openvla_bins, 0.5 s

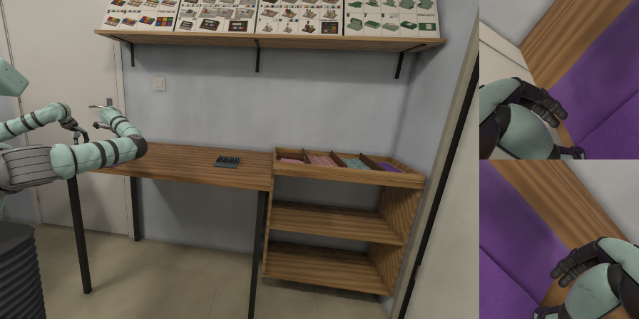R -580 -48 1179, -6 97 23, 15 -22 96, 35, tips 12 16 105, 18 63 105, 3 63 105. L -814 -72 1214, -6 97 23, -15 22 -96, 34, tips 13 -16 104, 18 -63 105, 3 -63 105. Base. Camera 1158, 6 -96 -27

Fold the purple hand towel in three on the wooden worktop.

128 127 125 129 128 128 109 128 128 128 128 128 128 128 128 128 128 127 125 129 128 128 109 128 128 128 128 128 128 128 128 128 91 127 127
